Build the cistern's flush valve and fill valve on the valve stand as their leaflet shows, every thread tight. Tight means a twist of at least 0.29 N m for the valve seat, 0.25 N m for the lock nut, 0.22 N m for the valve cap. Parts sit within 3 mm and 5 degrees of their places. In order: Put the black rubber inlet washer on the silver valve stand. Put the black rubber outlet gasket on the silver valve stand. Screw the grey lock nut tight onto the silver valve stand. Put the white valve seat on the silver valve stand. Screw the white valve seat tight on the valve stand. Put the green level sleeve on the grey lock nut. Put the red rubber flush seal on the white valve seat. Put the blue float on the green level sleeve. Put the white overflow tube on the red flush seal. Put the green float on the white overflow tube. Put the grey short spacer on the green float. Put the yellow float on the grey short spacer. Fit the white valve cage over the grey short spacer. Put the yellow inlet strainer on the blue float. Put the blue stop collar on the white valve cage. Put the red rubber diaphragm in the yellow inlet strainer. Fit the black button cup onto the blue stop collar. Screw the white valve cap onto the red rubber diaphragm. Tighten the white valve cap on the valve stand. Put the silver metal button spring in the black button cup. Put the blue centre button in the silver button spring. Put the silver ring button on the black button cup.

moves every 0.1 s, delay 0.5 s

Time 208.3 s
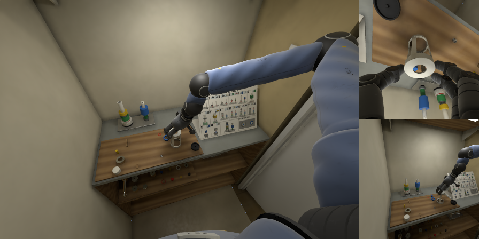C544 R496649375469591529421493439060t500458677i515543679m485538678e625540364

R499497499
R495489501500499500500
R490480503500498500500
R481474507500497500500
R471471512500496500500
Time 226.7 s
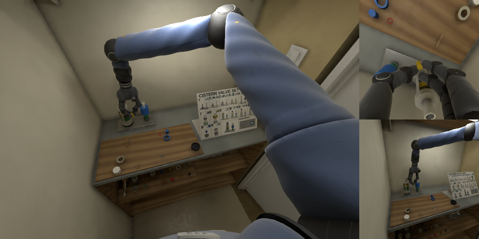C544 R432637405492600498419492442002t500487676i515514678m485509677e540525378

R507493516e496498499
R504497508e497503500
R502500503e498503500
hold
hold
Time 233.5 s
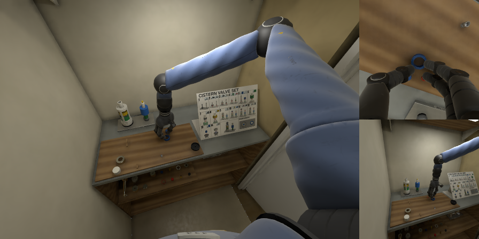C544 R481668386494600504420498440018t500479676i515520679m485519678e582533378

Rt500480507i500520505m500521506
Rt500454507i500540505m500543506
Rt500444500i500557500m500559499
Rt500454494i500546495m500546495
Rt500474494i500532494m500530494
Rt500485495m500513496
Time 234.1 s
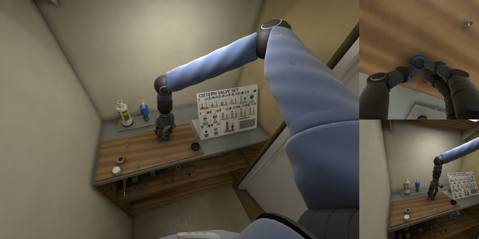C544 R481670386494600504420498441023t500476678i515522679m485522679e582534378

Ri500507498
Rm500502499
Rt500509500i500492500m500493500
Rt500513500i500488500m500488500
Rt500512500i500489500m500489500
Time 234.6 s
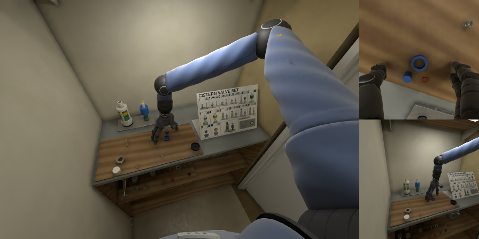C544 R481670386494600504420498441152t500412678i515587679m485587679e582534378

Rt500509499i500490499m500490499
Rt500507500i500490499m500489499
Rt500506500i500490500m500489500
Rt500506500i500489500m500488500
Rt500507500i500488500m500487500
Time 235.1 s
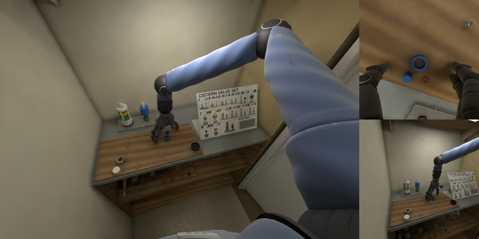C544 R481670386494600504420498441139t500418677i515580679m485580679e582534378

Rt500508500i500489500m500488500
Rt500508500i500488500m500488500
Rt500509500i500488500m500488497
Rt500509500i500488495m500488492
Rt500509500i500488489m500487486
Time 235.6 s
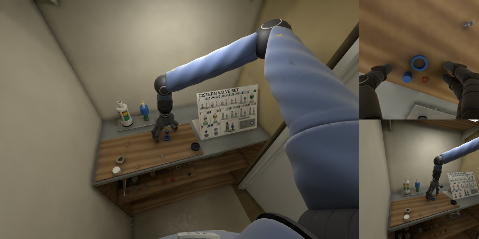C544 R481670386494600504420498441111t500429677i515564678m485563678e582534378

Rt500509500i500487483m500489486
Rt500510498i500496493m500496493
Rt500512491i500497493m500498496
Rt500512486
Rt500511488i500500499m500500499
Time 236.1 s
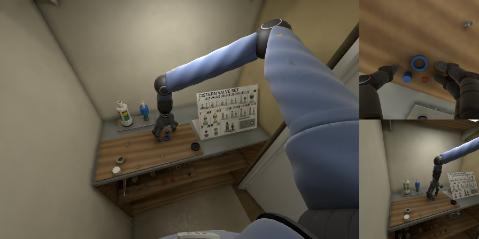C544 R481670386494600504420498441078t500442677i515544675m485542672e582534378

Rt500505499i500498498m500498498
Rt500496504i500499499m500500499
Rt500499499i500499499
Rt500502495
R499501499t500503496i500498499m500498500
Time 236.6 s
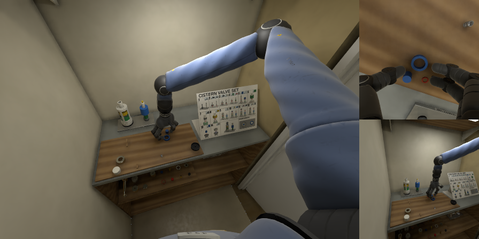C544 R481670386494600504420498441051t500461666i515534661m485534661e582534378

R499504499t500502496i500501500m500500501
R499505499i500501500
R499505499
R498505499t500500499
R498505498
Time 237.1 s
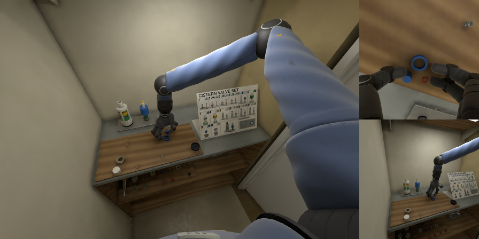C544 R481670386494600504420498441047t500464662i515534660m485534660e582534378

R499504498
R499504499
R499504499
R499505499
hold
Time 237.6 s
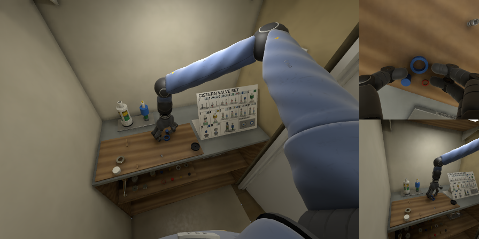C544 R481673386494600504420498441046t500465659i515534660m485533660e581537379

R500501499
hold
hold
R499498499
hold
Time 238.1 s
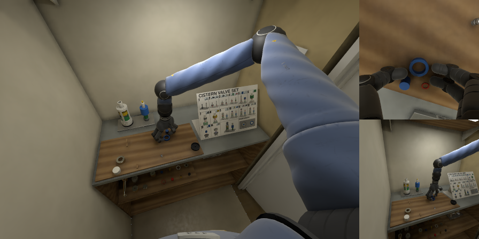C544 R481676386494600504420498441046t500465659i515534660m485533660e580539379

hold
hold
R499498500
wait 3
R499500498
R499501498
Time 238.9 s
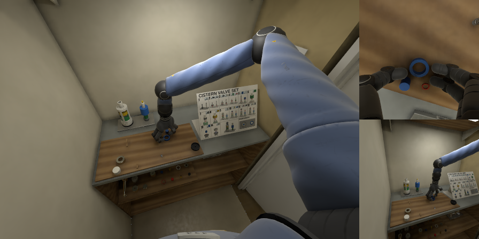C544 R481676386494600504420498441046t500465659i515534660m485533660e581539379

R499502498500500499500
R499502499
R499503499e498502501
R500503499e500500500
R499502499e500501500
R499499499
R500498499i500500501
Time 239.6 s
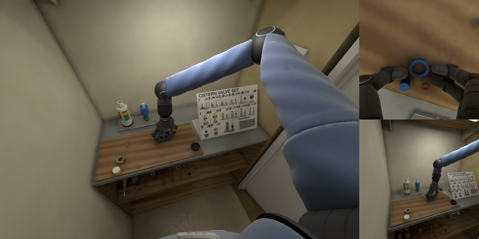C544 R480677386495600504420498441046t500465659i515534660m485533660e580540379

R500499499
hold
hold
hold
Rm500499500
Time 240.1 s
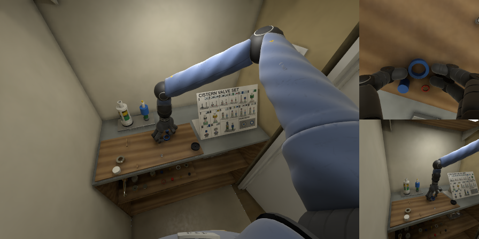C544 R480678386495600504420499441046t500465659i515534660m485533660e579539380

Rt500508500i500491501m500490500
R500499499t500511500i500488500m500489500
Rt500506500m500494500
Rt500499500i500499500
Rt500501498i500497498m500500499
Rt500504497i500496498m500498498
Rt500506497i500495498m500496498
hold
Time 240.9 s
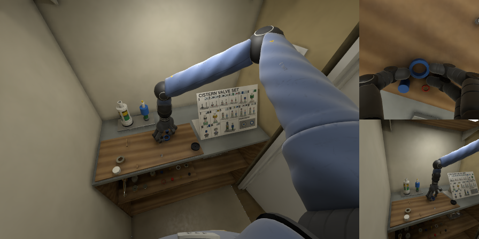C544 R480678386495600504420498441033t500471659i515528661m485525661e579539380

Rt500506498i500493498m500497499
hold
Rm500498500
Rt500506498i500492498
hold
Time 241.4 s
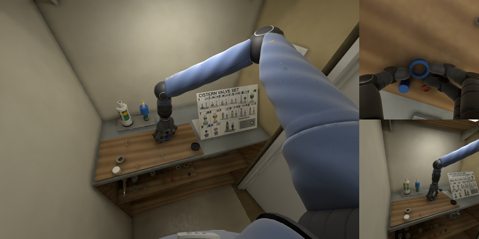C544 R480678386495600504420499441032t500471658i515528660m485522659e579539380

hold
hold
R499500499
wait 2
R500497499
R499493499
R497485500
R494477501
R487470504
R480466508e488480499
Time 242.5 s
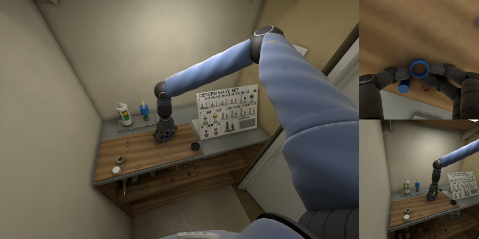C544 R480678386495600504420499441030t500471659i515528660m485519658e579539380

R474465512e481480500
R467464514e475481500
R462465515e470482499
R461466516
R460465516
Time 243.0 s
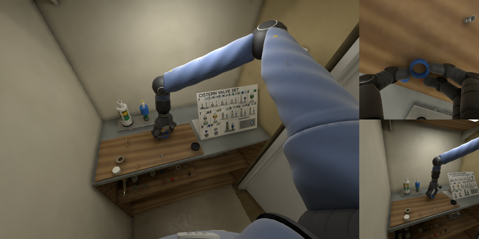C544 R478669387495600504420498440030t500472659i515528660m485519658e578534379

R460466515
R461469515
R460471516e464487495
R459475518
R457478519
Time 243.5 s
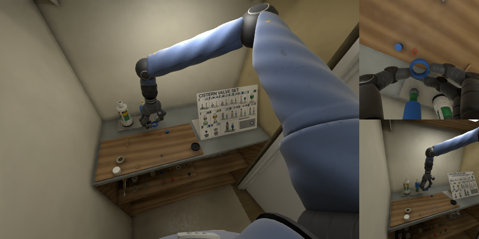C544 R461651395495600504420499440030t500472659i515528660m485519658e564524378

R455481520501500501500
R455484520
R456486519
R458487518e449501487
R464489515
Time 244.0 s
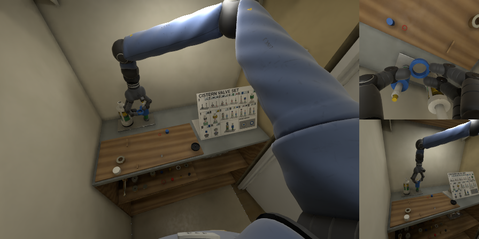C544 R440636405495600504420498441030t500472659i515528660m485519658e545517376

R471492512
R481496508
R490498505
R497499501501500500500
R500499499
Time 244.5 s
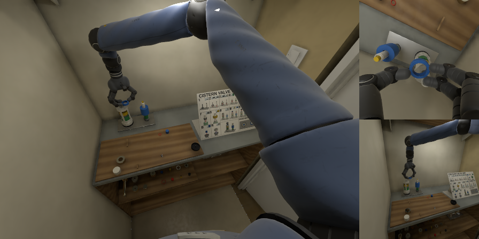C544 R417628416495600503420498441030t500472659i515528660m485519658e520516371

hold
hold
R500500499
R501501500
R501503500499500499500
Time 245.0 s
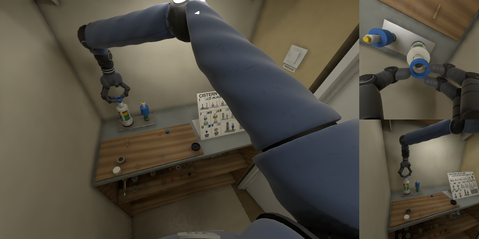C544 R409626420495600504420498440030t500472659i515528660m485519658e509517367

R500504499
R499504497
R500504497
R500504498
R500505499
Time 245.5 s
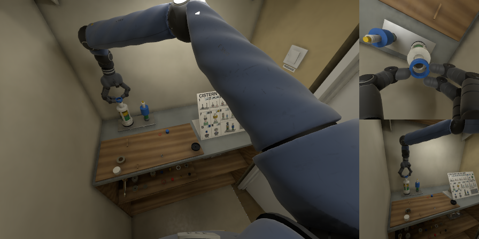C544 R409627421495600504420498440030t500472659i515528660m485519658e510517368

R500505499
R499505498
R499504498
R500504499
R500504499
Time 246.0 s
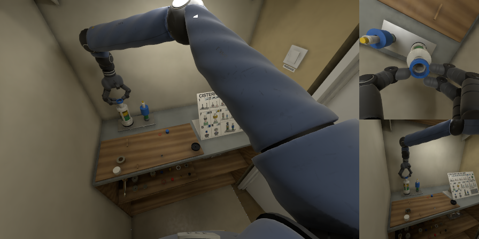C544 R409630420496600503420498440030t500472659i515528660m485519658e509519368

R500504499
R500504499
R500504499
R499504498
R499504498
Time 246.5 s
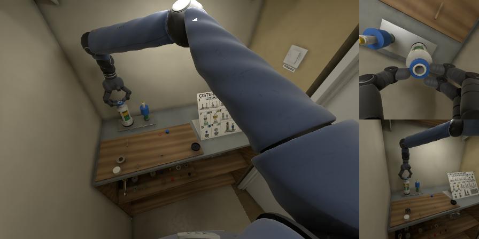C544 R409633420496600503420498440030t500472659i515528660m485519658e509521368

R500504499
R500504499
R500504499
R500505498
R500504498
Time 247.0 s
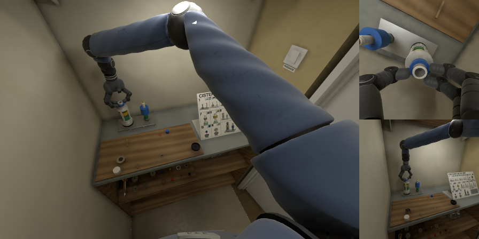C544 R409636420496600503420498440030t500472659i515528660m485519658e509523369

hold
hold
hold
Rt500504499i500493498
Rt500501500i500498500
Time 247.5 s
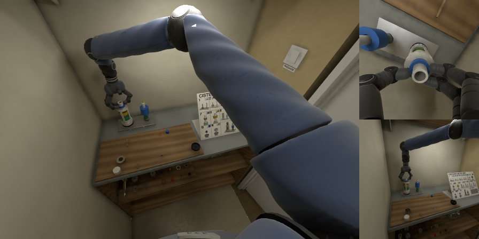C544 R409639420496600503420498440030t500472659i515528660m485519658e508525369

Rt500499500i500501500m500501500
Rt500498500i500502500m500503500
Rt500497499i500503499m500504500
Rt500495500i500504500m500505500
Rt500492502i500508505m500513503
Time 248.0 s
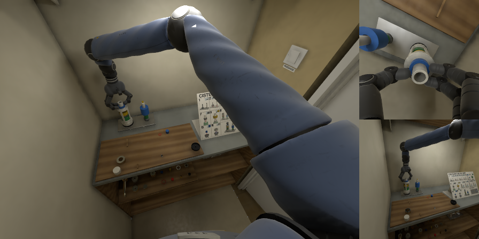C544 R409639420496600503420498440030t500471659i515528660m485519658e508525369

Rt500495502i500504502m500512503
hold
Ri500503500m500504501
R499498499i500503500
R499488499500499500500i500504500
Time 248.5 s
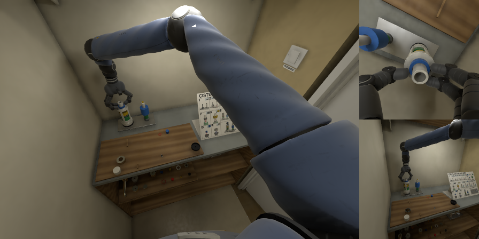C544 R409639420496600503420498440039t500467659i515533661m485524659e509525369

R500476498500497500500i500502500
R503468497500496500500i500500501e502481496
R507469495499496500500i500499500e508481497
R515477492499495500500e516485501
R523490487499494500500e524489505
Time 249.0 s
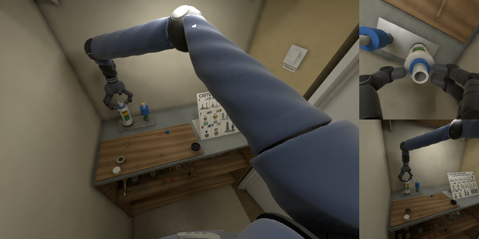C544 R409638421496600503420498440050t500463660i515536662m485535662e508525369

R531503482499494499500e533495509
R537514477499494499500e538502512
R541521476500494499500e540505512
R541523476500494498500
R541525477499494498500
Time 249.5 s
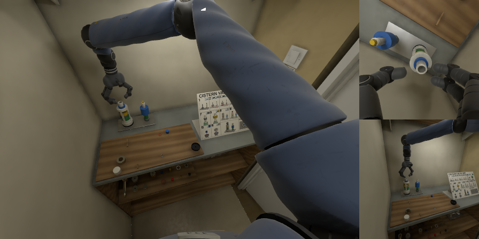C544 R414625418495600503425498434050t500463661i515536662m485535662e514515369

R540527479499494499500
R541529481499494499500
R541529482499494498500
R540530483499494498500e529512505
R538531485499494499500e527512504
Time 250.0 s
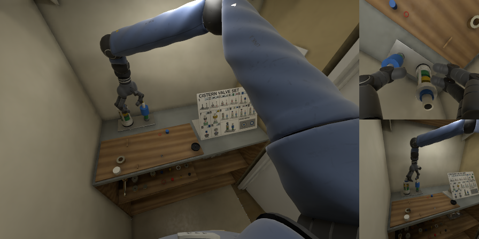C544 R434635407496600502433499426050t500463661i515536662m485535662e535514374

R535533487499494499500
R531536489499494499500
R524536492500495499500
R516533494500496499500
R508525496500497499500
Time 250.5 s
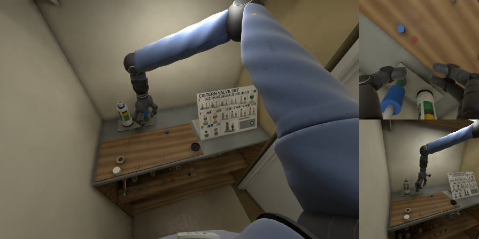C544 R456651397498600501442500419050t500463661i515536662m485535662e553520377

R503517497500498499500
R500508498500499500500e497505501
hold
hold
hold
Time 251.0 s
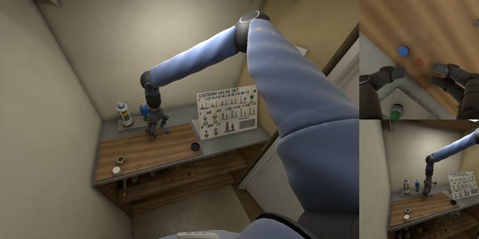C544 R469670393500600500449500414050t500463661i515536662m485535662e563529379

hold
hold
R499500499t500509498i500491498m500492498
R500501499t500512498i500487498m500488498
R500503498
R499503498t500506500
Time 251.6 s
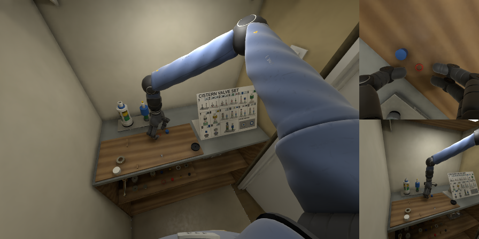C544 R470673393500600500450500413050t500463661i515536662m485535662e562532380

R499503499t500503500i500495500m500496500
R500503499i500497500m500497500
R500503499t500502499
R500503498t500500499i500498500
R499504498t500501500i500499500
R499504499t500501499i500498499m500498499
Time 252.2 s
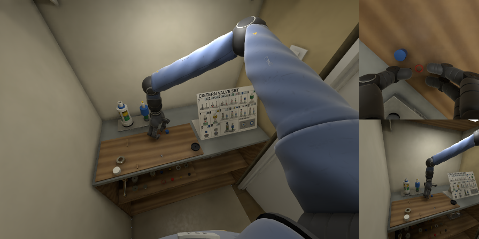C544 R470675393500600500450500413026t500475659i515524660m485524660e562533380

R499504499t500501500i500501500m500499500
R499504499i500501500
R500504499m500501501
R499499499
hold
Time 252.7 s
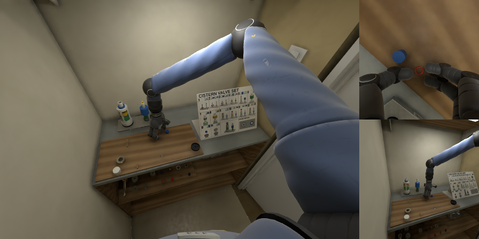C544 R470678393500600500450500413021t500477658i515520660m485521660e562535380

hold
R500499499
Rt500500501i500500501
hold
Rm500500501
Rt500505500i500495500m500495500
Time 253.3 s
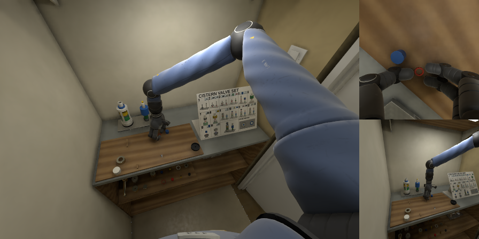C544 R470679393500600500450500413020t500478658i515521660m485521660e562536381

hold
Ri500495500m500495500
Rt500503500i500495500m500495500
Rt500503500i500495500m500495500
Rt500503500i500495500m500495500
Rt500499500i500495500m500499500
Ri500495500
Ri500494500
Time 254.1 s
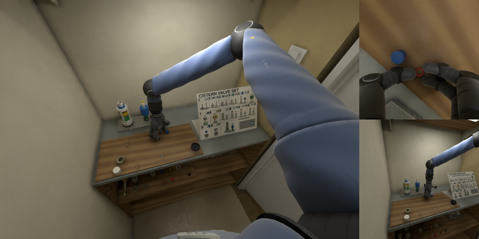C544 R470679393500600500450500413011t500482658i515516660m485516660e562536381

Rt500503499i500500499m500498499
Rt500505498m500497498
hold
Rm500496499
Ri500499500
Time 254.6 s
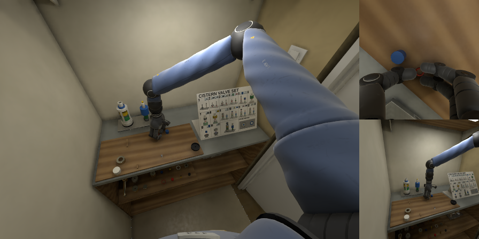C544 R470679393500600500450500413006t500483659i515510660m485513660e562536381

R499497499
R499494499
R499487499i500500501
R498477498500501499500t500502499i500501500m500495497
R497466500500503499500i500501500
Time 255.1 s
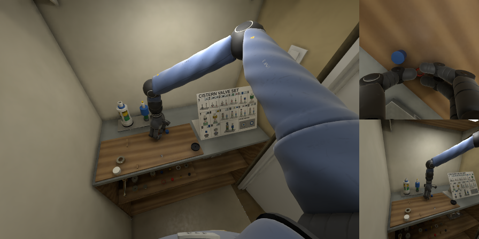C544 R470679393500600500450500413005t500484659i515510659m485514660e562536381

R496458502500504500500e502475495
R491453508500506500500
R485451512500509499500i500501501
R479452518499511499500
R474454524500512499500t500503499
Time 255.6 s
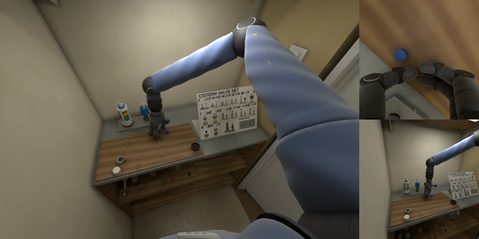C544 R470674393500600500450500413005t500485658i515510660m485514661e563533380

R473460529500513499500e474485496
R471465532500513500500m500494497e469488496
R472473536500513500500t500502498m500495497
R471480539500513500500
R473486537501511499500t500503498
